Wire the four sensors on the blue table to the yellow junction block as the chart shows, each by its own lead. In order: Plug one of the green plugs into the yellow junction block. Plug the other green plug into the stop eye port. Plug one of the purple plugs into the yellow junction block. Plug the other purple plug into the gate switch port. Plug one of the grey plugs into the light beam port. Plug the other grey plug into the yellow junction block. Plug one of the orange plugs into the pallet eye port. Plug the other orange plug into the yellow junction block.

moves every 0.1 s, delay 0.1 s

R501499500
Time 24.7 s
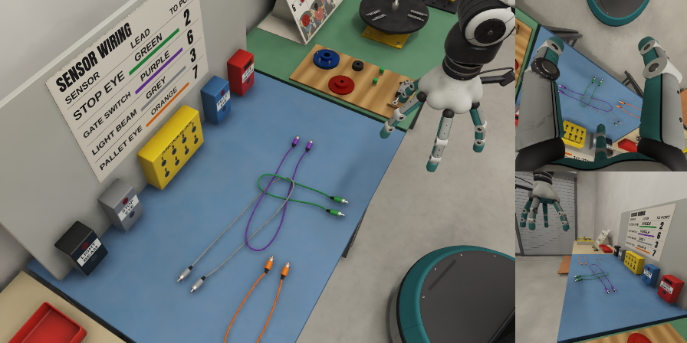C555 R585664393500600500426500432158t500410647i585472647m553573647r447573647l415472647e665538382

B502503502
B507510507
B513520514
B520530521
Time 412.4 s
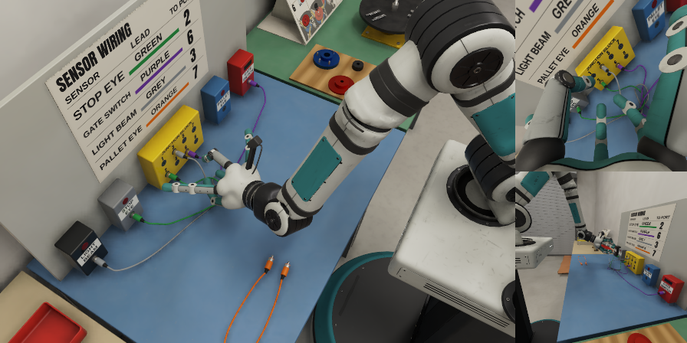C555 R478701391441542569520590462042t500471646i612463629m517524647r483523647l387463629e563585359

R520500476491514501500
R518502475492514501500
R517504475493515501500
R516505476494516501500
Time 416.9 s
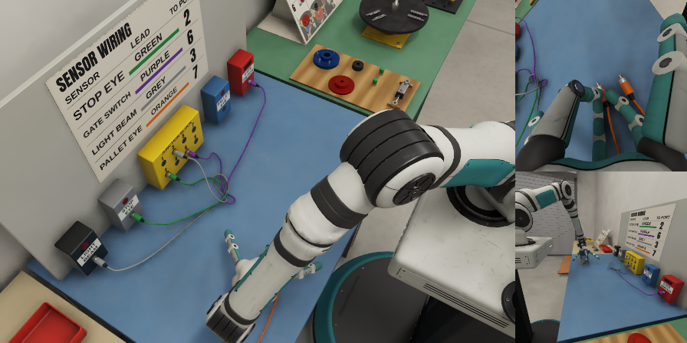C555 R507735355529565571477576439006t500495640i605466635m512507644r488507644l394466635e544612336

Rt500489507i508497493m499505503r500506503l492497493
Rt500490506i509497493m499506503r501507503l493497494
Ri508498493m498507503r501507503l494498495
Ri504499496m496505501r504505501l496499496
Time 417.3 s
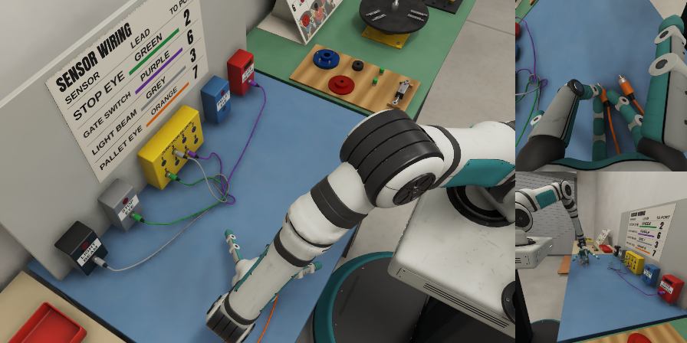C555 R507735355529565571477576439019t500485646i611464631m513512648r487513647l391464632e544612336

Ri503499497m495504499r505504500l497499497
Ri502499498m494503499r506503500l497499497
Rr506503499
Ri504499497m493501499r507502499
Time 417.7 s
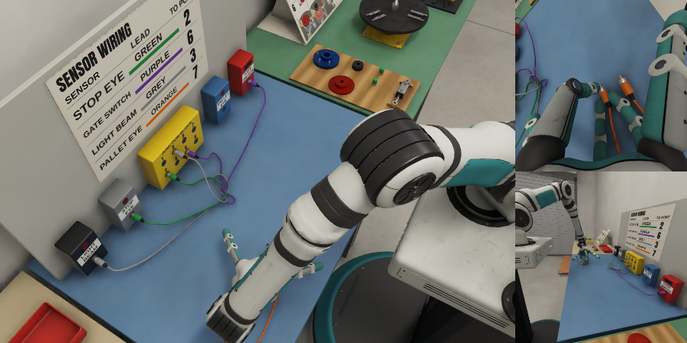C555 R507735355529565571477576440020t500484647i610464632m513515648r487514648l388463630e544612336

Rm493501498
Ri503499497m492501498r508501498
Rm492500498
Rm491500498r509501498
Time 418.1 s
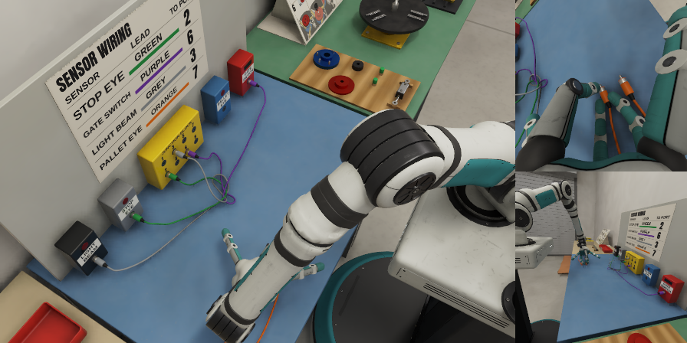C555 R507735355529565571477576440020t500484647i613463629m512514648r488514648l388463629e544612336

Rm491500497r509500497
Rm490500497r510500497
hold
Rm489499497r511500497
hold
R501497501m488499496r512500497
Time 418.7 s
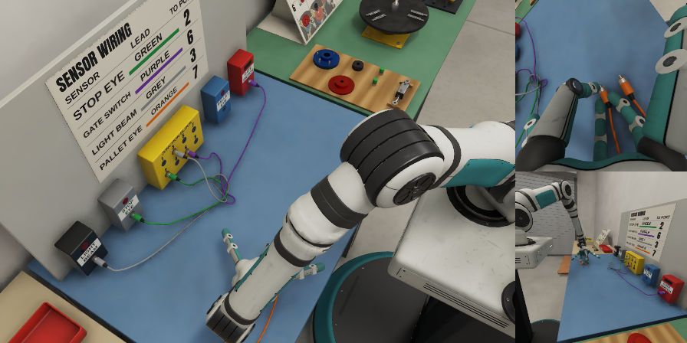C555 R507735355529565571477576439019t500484647i613463629m512514648r488514647l388463629e544612336

R502495501
R502492502m487498495r512499496
R503489505500498501500r513498495
R505486508500496501500
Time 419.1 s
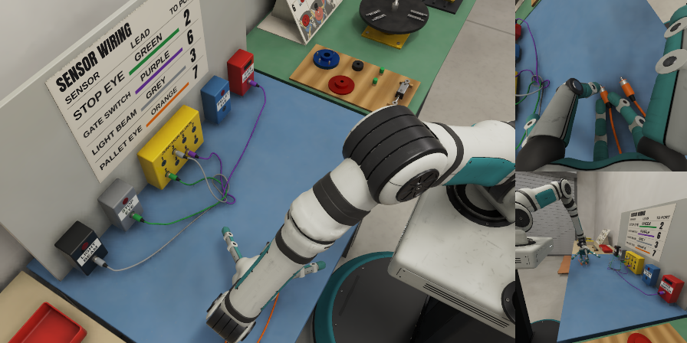C555 R508733356527565571477576439020t500484647i613463629m512515648r488515648l388463629e545609337

R507485512500495500500m486497495r514497495
R507488516500494500500r514497495
R507491521501493500500m486497494
R507492526501492499500m485496494r515497494
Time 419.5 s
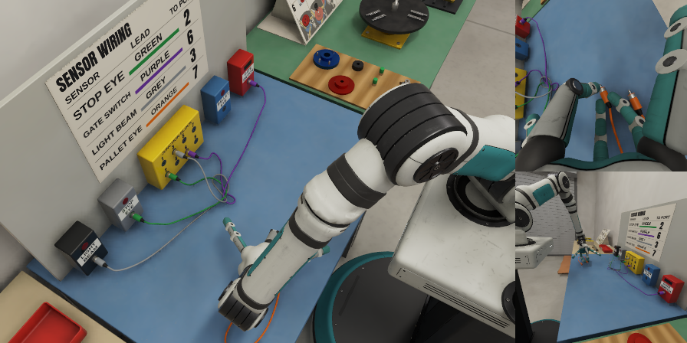C555 R510728364520565574484576437019t500484647i613463629m512514648r488514648l388463629e549603340

R505494530500491498500r515496494
R503495533500491498500m485496493r516496493
R502495535500491499500m484496493
R502495535500491499500
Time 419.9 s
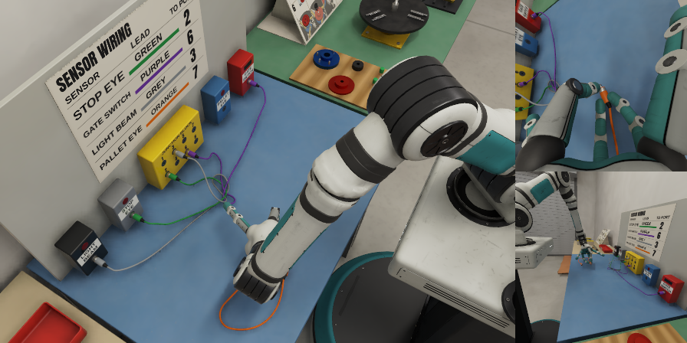C555 R511726377513565575493576436019t500484647i613463629m512514647r488514647l388463629e551597347

R502496535500491499500r517496493
R501497535500490498500m483496493
R501497535500490498500
R500498535500490498500m482496492r517496492
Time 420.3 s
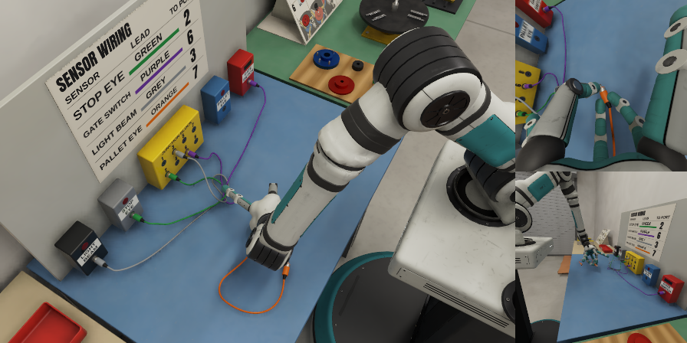C555 R510725392504565576504576435018t500484647i613463629m511514647r489514647l388463629e553594355

R499499536500490498500r518496492
R499500536501490498500m482495492r518495492
R498500535501490499500
R498500535501490499500m481495492r519495492
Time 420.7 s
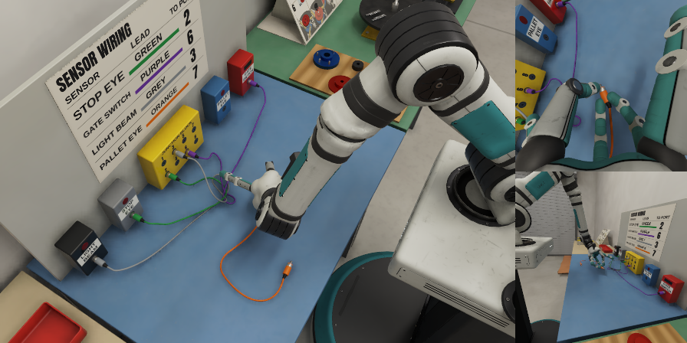C555 R508725409494564576517576437018t500484647i613463629m511513647r489513647l387463629e554592363

R498499535501491498500m481495491
R497499536501491498500r519496491
R495499535501490498500m480495491r520496491
R495498534501490498500
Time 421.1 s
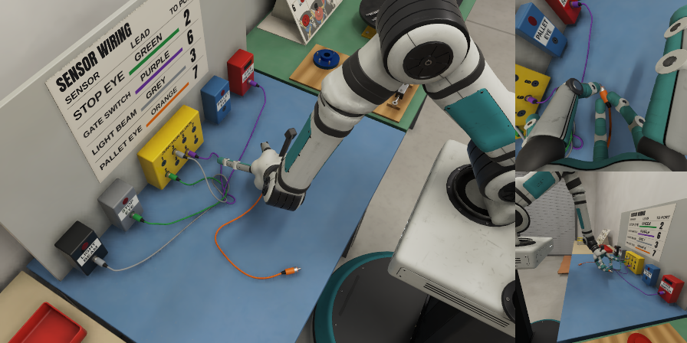C555 R506725422486564576527576441017t500484647i613463629m511513647r489513647l387463629e554591372

R496498531500490498500r520496491
R496498528500490498500m479496491
R495498526501489498500
R495499524502488499500r521496490
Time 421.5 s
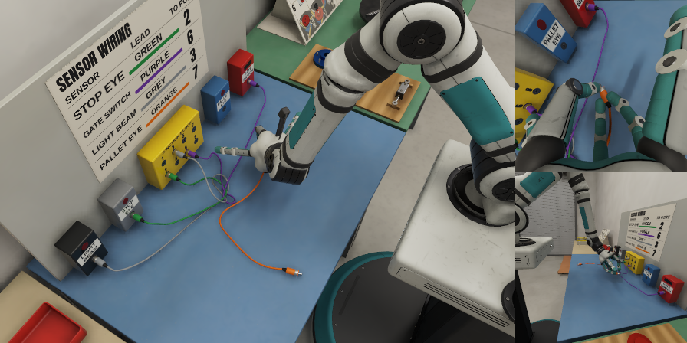C555 R503725435477564573539575446017t500484647i613463629m511513647r489513647l387463629e556591380

R496500523502488499500m478496490
R496500521501488499500
R496499520501487499500
R497499519501487498500r522496490
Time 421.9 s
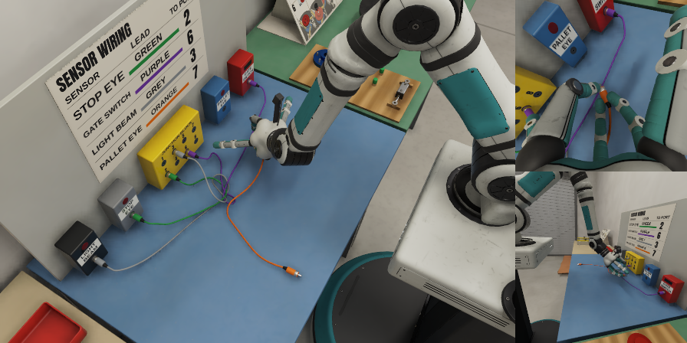C555 R500725444466563569549575456017t500484647i613463629m511513647r489513647l387463629e558591388

R497500518502487498500m477496490
R495500518502487499500
R493500518501487499500m477496489
R490500518501487499500m476496489
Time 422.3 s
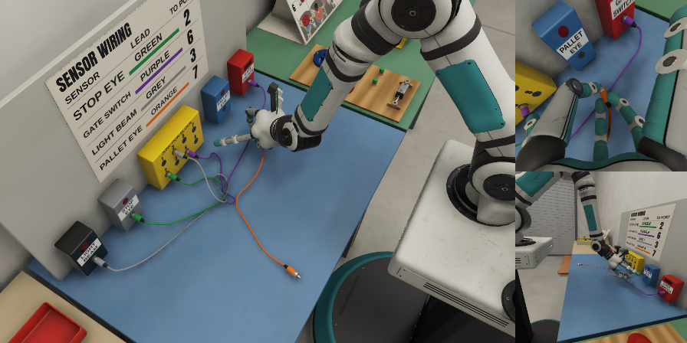C555 R497726451455563563559574468017t500484647i613463629m511513647r489513647l387463629e560592394

R489500518501488499500r523497489
R488501517501489499500
R487500516502491500500
R488501514501492500500
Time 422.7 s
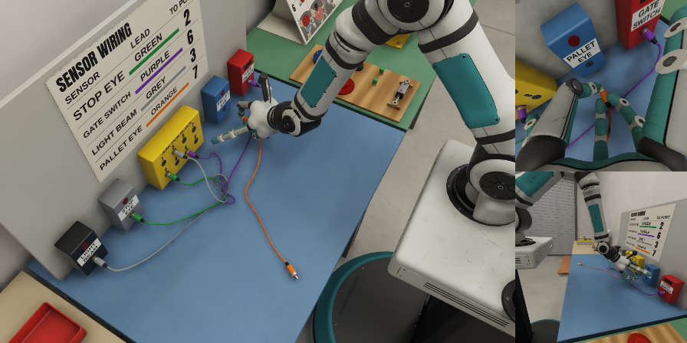C555 R491726458446563556564574480017t500484647i613463629m511513647r489513647l387463629e560594401

R489501511501494500500m475496489r524496489
R490499509
R493499506500499500500m475496488
R495499503r525496489
